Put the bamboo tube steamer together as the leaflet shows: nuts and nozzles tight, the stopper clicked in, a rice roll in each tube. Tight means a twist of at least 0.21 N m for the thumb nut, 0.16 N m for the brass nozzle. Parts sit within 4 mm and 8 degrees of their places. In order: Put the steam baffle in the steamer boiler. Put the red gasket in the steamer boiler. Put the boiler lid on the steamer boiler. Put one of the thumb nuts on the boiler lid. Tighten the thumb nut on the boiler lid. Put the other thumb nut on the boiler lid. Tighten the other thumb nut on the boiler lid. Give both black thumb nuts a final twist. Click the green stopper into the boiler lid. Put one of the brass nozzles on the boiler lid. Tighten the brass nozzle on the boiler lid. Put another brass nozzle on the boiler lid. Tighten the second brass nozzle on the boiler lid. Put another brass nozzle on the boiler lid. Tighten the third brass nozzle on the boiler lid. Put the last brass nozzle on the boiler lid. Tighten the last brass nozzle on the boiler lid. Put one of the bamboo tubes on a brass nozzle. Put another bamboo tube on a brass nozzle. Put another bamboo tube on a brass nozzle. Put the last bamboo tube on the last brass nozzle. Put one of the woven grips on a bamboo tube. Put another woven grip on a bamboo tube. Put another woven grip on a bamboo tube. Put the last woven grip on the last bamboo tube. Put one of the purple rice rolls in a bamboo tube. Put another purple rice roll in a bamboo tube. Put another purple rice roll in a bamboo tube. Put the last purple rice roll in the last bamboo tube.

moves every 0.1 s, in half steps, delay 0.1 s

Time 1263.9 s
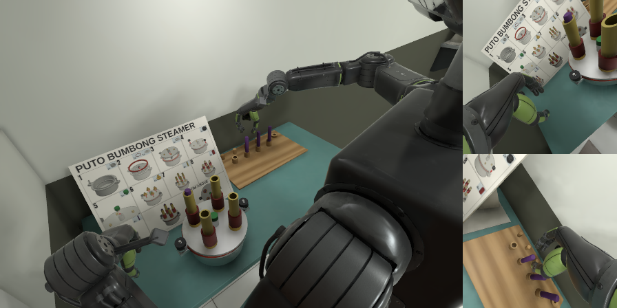C538 R508627447500600499409501541030t515524624i524569625m506569626r490540566l479539559e606568431 L438625315500600500536500407041t515481624i523425625m506425625r490460566l478461560e485633266

R500514504
R500514500
R502510498
R502508498
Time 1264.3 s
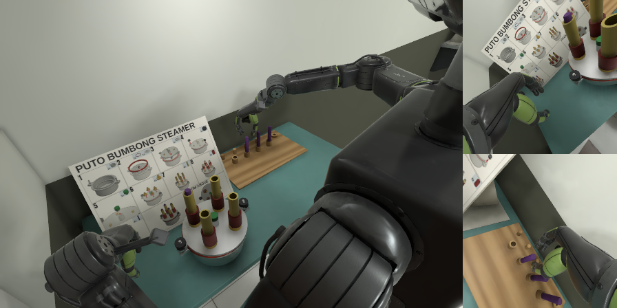C538 R507631448500600499409500541030t515524624i524569625m506569626r490540566l479539559e605570431 L438625315500600500536500407041t515481624i523425625m506425625r490460566l478461560e485633266

hold
hold
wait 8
R500498498
hold
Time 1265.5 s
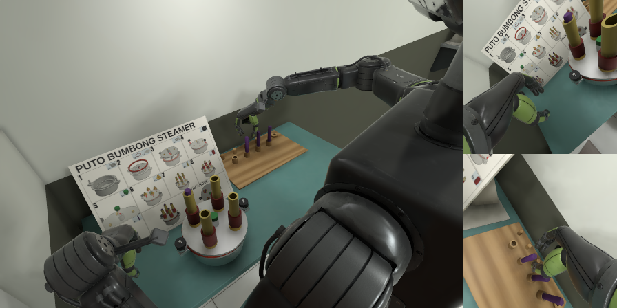C538 R507631448500600499409500542030t515524624i524569625m506569626r490540566l479539559e605570430 L438625315500600500536500407041t515481624i523425625m506425625r490460566l478461560e485633266

hold
hold
R502502500
R502508500
R500514500
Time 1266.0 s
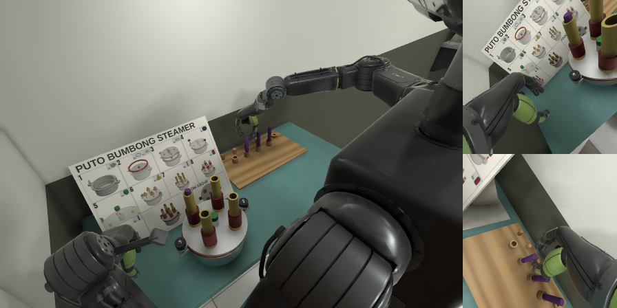C538 R507632448500600499409500542030t515524624i524569625m506569626r490540566l479539559e604570430 L438625315500600500536500407041t515481624i523425625m506425625r490460566l478461560e485633266

R502516500
R502516498
R502514498
R502510498
